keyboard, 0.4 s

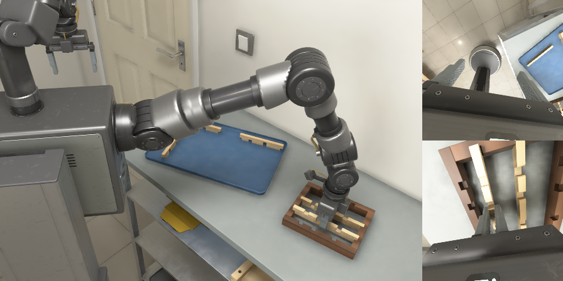R 343 900 745, -2 100 0, 56 1 83, 11. L -427 598 1110, 0 100 0, 99 0 13, 110. Base. Camera 938, 1 62 78, 100 -1 0

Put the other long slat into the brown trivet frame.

R> f5 x11
